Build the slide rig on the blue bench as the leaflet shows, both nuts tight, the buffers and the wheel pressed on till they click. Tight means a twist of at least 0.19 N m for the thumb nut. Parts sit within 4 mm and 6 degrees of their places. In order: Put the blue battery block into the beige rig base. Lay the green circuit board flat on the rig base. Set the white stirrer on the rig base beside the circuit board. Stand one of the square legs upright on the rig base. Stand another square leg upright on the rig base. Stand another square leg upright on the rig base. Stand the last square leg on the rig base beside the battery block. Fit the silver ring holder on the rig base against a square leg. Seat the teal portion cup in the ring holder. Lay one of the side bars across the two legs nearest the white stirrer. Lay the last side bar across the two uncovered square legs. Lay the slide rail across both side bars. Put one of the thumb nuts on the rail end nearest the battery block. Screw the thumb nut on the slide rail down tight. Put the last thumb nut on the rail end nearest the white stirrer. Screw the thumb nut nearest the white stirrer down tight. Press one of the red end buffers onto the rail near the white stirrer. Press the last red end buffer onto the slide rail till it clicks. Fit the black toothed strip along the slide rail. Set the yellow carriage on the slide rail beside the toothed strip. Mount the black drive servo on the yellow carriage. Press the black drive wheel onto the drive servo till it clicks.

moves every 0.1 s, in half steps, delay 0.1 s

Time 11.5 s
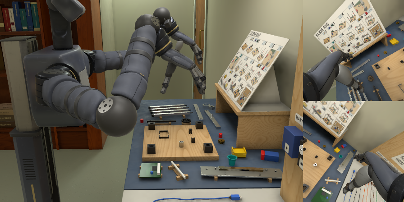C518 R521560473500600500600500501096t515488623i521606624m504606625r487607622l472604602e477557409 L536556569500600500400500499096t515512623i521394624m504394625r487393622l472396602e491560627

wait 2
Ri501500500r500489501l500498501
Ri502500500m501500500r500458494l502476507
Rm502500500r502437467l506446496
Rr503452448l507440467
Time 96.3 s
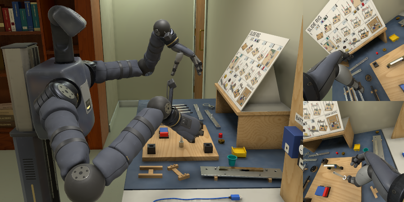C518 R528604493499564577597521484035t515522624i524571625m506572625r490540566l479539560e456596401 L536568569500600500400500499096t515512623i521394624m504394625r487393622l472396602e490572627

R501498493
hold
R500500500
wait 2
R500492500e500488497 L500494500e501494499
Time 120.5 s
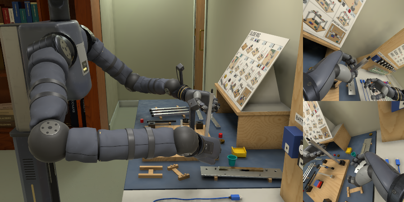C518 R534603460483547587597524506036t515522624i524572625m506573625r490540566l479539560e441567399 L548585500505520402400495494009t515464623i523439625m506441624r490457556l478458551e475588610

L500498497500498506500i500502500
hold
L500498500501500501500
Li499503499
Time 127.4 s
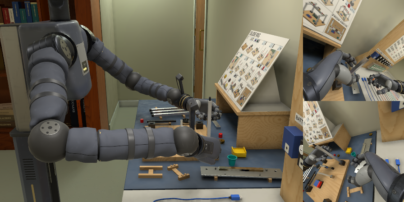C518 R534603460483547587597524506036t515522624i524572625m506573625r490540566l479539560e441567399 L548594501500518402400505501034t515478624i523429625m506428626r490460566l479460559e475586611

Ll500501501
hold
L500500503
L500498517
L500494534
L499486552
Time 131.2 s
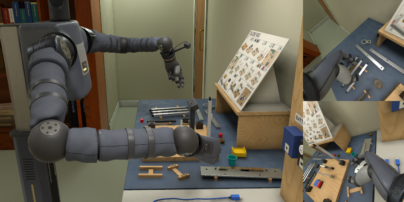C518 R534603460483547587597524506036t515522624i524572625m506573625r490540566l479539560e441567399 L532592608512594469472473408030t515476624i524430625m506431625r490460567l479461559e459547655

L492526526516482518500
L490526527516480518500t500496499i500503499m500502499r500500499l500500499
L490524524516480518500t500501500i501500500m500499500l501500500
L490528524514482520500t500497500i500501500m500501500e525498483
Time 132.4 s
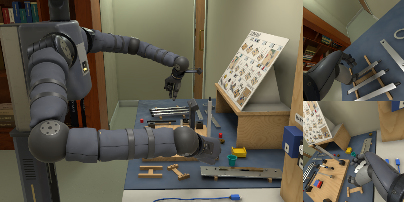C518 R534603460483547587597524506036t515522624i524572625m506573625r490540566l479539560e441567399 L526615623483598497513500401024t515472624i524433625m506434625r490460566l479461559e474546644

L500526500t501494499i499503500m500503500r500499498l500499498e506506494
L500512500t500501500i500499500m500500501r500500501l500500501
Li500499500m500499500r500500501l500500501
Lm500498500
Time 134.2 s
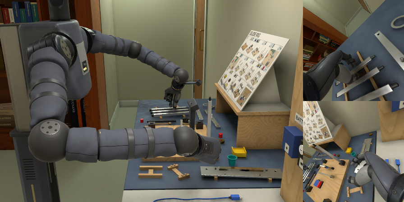C518 R534603460483547587597524506036t515522624i524572625m506573625r490540566l479539560e441567399 L526627624483598497513499401025t515474625i523434625m506433625r490460566l479461560e475551642

hold
L500500500
hold
Lt500495500i500503500m500504500
Lt500494500i500504500m500505500
Lt500494500i500504500m500505500
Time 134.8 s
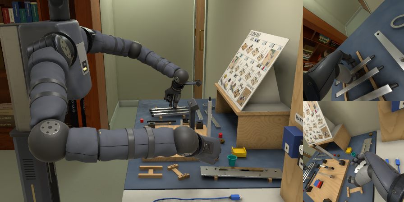C518 R534603460483547587597524506036t515522624i524572625m506573625r490540566l479539560e441567399 L526628623483599497513499401019t515470625i523436625m506436625r490460566l479461560e475551642

Lt500495500i500504500m500505500
Lt500495500i500504500m500505500
Lt500495500i500504500m500505500
Lt500500499i500504500m500500499
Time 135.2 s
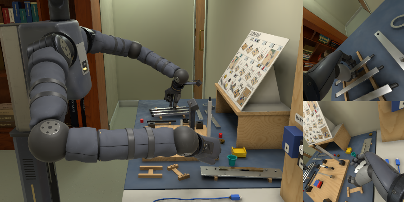C518 R534603460483547587597524506036t515522624i524572625m506573625r490540566l479539560e441567399 L526628623483599497513499401010t515466625i524440625m506441626r490460566l479461560e475551642

Lt500493497i500502499m500503498r500500499
Lt501487495i499503498m500505497r500500497l500500497
Lt502483495i499505498m499507498
Lt502485495m499507497r500500497
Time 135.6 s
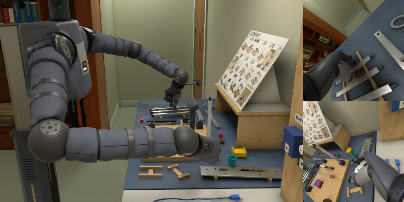C518 R534603460483547587597524506036t515522624i524572625m506573625r490540566l479539560e441567399 L526628624483599497513499401009t515464624i524441625m507441625r490460564l479461558e475551642

Lt501487496r500500497l501499498
L500496500i499507498m500508497r500500497l501499498
L501490501r500500497l501499498
L501482501r500500497l500500498
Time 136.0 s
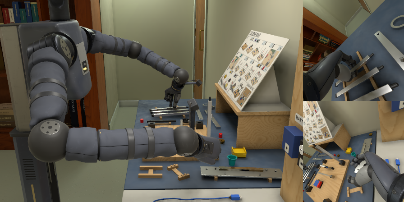C518 R534603460483547587597524506036t515522624i524572625m506573625r490540566l479539560e441567399 L526627624483599497513499401008t515464624i524441625m506441625r490460560l479460555e475551642

L500478500
L499478499r500499498l500500498
L497478497
L499480499
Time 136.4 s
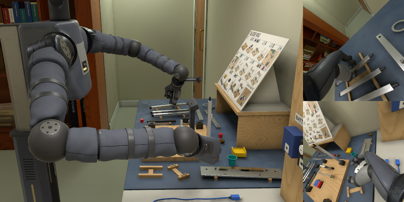C518 R534603460483547587597524506036t515522624i524572625m506573625r490540566l479539560e441567399 L526622623483599497513499401008t515464624i524441625m506441625r490459558l479460552e475549643

L501482501r499499499l500499499
L500486500
L500490500
Lr500499499l500499499
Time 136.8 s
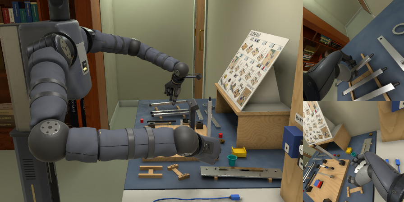C518 R534603460483547587597524506036t515522624i524572625m506573625r490540566l479539560e441567399 L526619623483599497513499401008t515464624i524441625m506441625r490458557l478459552e474548644

L500498500
hold
hold
L499486499497502497500
L499468496494508492500
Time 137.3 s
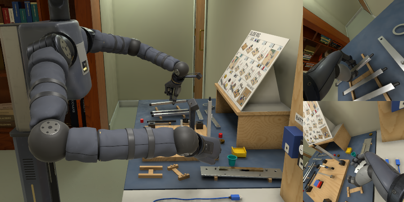C518 R534603460483547587597524506036t515522624i524572625m506573625r490540566l479539560e441567399 L526618623484599497512499401008t515464624i524441625m506441625r490458556l478458551e474548644

L497448494490512487500e475470529
L496440490487516485500e469466532
L497448483484518485500
L498462479483518483500
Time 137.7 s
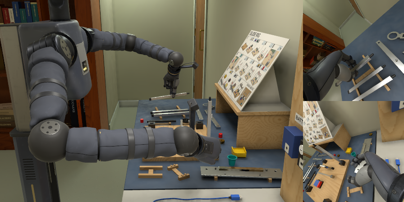C518 R534603460483547587597524506036t515522624i524572625m506573625r490540566l479539560e441567399 L526606621494599489500489401008t515464624i524441625m506441626r490458556l478458551e467542650

L495472479483516483500
L494476480486516483500
L493478479486518483500
L494478477484518482500
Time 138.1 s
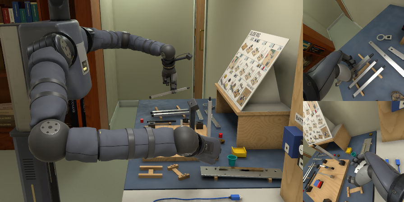C518 R534603460483547587597524506036t515522624i524572625m506573625r490540566l479539560e441567399 L525601615505597478485479403008t515464624i524441625m506441626r490458556l478458551e460539655

L494478477483518483500
L497478477483518483500
L497478477484518482500
L497478477484518482500
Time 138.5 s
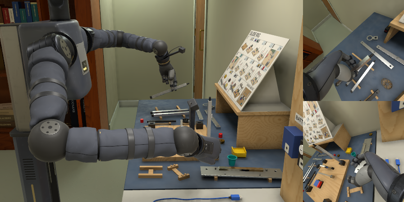C518 R534603460483547587597524506036t515522624i524572625m506573625r490540566l479539560e441567399 L525596610514593465469470410008t515464624i524441625m506441625r490458556l478458551e452538659

L495478479483518483500
L495478482483518483500
L495478479486518483500
L495478476486518483500
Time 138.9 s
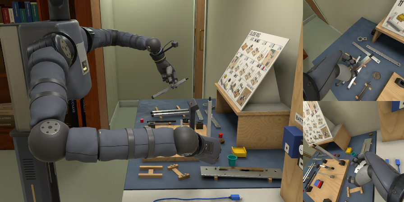C518 R534603460483547587597524506036t515522624i524572625m506573625r490540566l479539560e441567399 L524591605519586452453465419008t515464624i524441625m506441625r490458556l478458551e444536662

L497478477484516482500
L495476479483516483500
L495476479483518483500
L497480477484518482500
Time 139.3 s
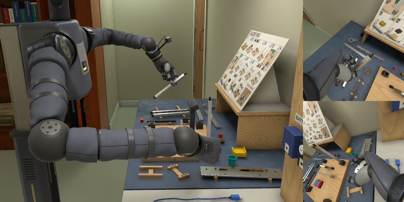C518 R534603460483547587597524506036t515522624i524572625m506573625r490540566l479539560e441567399 L523585599523576440438463430008t515464624i524441625m506441625r490458556l478458551e436535664

L494486466484518482500
L489488456484518482500
L488492446483518483500
L488494444483518483500
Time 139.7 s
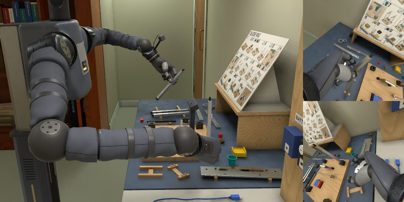C518 R534603460483547587597524506036t515522624i524572625m506573625r490540566l479539560e441567399 L522582589523565428425465444008t515464624i524441625m506441625r490458556l478458551e433534665

L488496441484518482500
L486496439484518482500
L485496438483518483500
L486494437484516485500
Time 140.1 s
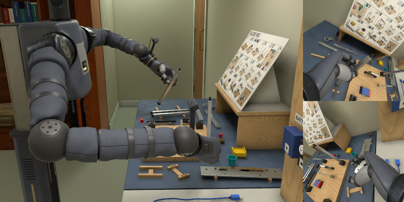C518 R534603460483547587597524506036t515522624i524572625m506573625r490540566l479539560e441567399 L519581576521553418414470459008t515464624i524441625m506441625r490458556l478458551e435537665

L489492439486516483500
L491492441484518482500
L488494441484518482500e525522491
L486494439484518482500t502487496i498507497m499508496r500499500
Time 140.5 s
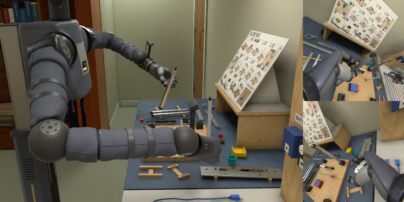C518 R534603460483547587597524506036t515522624i524572625m506573625r490540566l479539560e441567399 L516579562515541410406478474008t515464624i524441625m506441625r490458556l478458551e440542663

L486494439483518483500
L486498439483518483500
L489496439484516482500
L489494439484516482500
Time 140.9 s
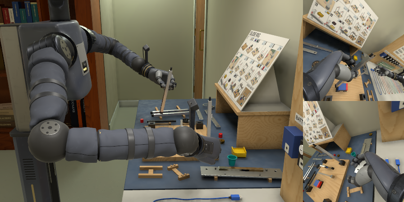C518 R534603460483547587597524506036t515522624i524572625m506573625r490540566l479539560e441567399 L513577548507528404401489489008t515464624i523441625m506442625r490457556l478458551e445552659

L489494439484518482500
L488496438486516483500m500506498
L484500437490510490500
L478502437
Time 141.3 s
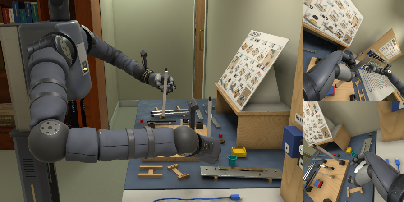C518 R534603460483547587597524506036t515522624i524572625m506573625r490540566l479539560e441567399 L510576534499518402400500501008t515464624i523441625m506442625r490457556l478458551e450566652

L475502437
L472502437
L471502435
L471500435
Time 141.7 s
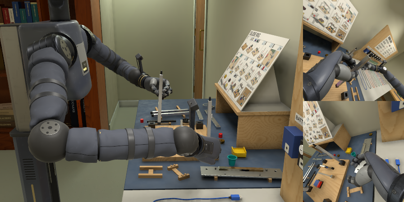C518 R534603460483547587597524506036t515522624i524572625m506573625r490540566l479539560e441567399 L504577520499517401400500501008t515464624i523441625m506442625r490457556l478458551e456576643

L469500437
L468500438
L467504440e516540443
L470512445e511538446
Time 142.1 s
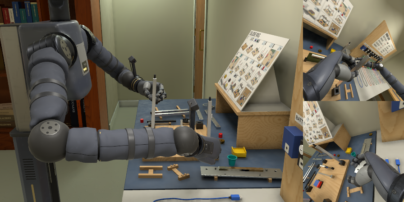C518 R534603460483547587597524506036t515522624i524572625m506573625r490540566l479539560e441567399 L498577508499517401400500501008t515464624i523441625m506442625r490457556l478458551e459583634

L484528465t500487496i500506498m500506497e494532466
L494542486e479524488
L497538497
L497524500
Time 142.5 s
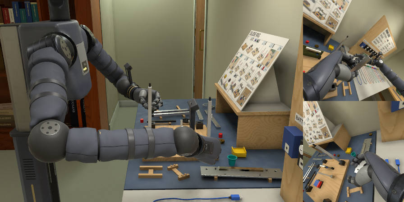C518 R534603460483547587597524506036t515522624i524572625m506573625r490540566l479539560e441567399 L495585501499517402400500501008t515465624i524442625m507442625r490457556l478458551e457591626

L499510499
hold
hold
hold
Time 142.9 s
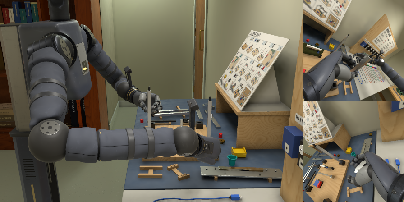C518 R534603460483547587597524506036t515522624i524572625m506573625r490540566l479539560e441567399 L495586501499517402400500501008t515465624i524442625m507442625r490457556l478458551e456592626

L501502501
L503504500501500499500
L503504497
L501504499501502499500
L501506499
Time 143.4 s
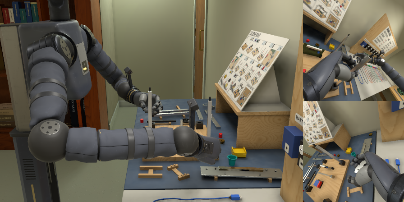C518 R534603460483547587597524506036t515522624i524572625m506573625r490540566l479539560e441567399 L496587501499518402400500501008t515465624i524442625m507442625r490457556l478458551e457592626

L501506499501500499500
L501506499
L503506500504500499500
L503506500
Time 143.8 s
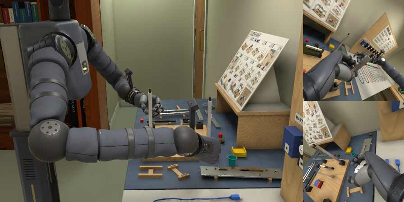C518 R534603460483547587597524506036t515522624i524572625m506573625r490540566l479539560e441567399 L496588501498519402400501502008t515465624i524442625m507442625r490457556l478458551e457592625

hold
L500504500
hold
L500502500
